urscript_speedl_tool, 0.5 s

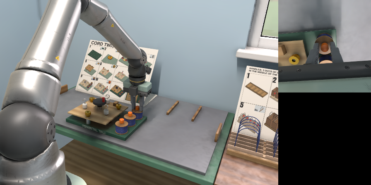R 15 458 962, 5 99 10, 90 -1 -45, 26. Base. Camera 539, 2 38 93, 100 -5 0

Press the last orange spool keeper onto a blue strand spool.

speedl(in_tool([0.005, 0.000, -0.088, 0.00, 0.00, 0.00]), a=5)
rq_move(194)
set_base([0.000, 0.000, 0.000])
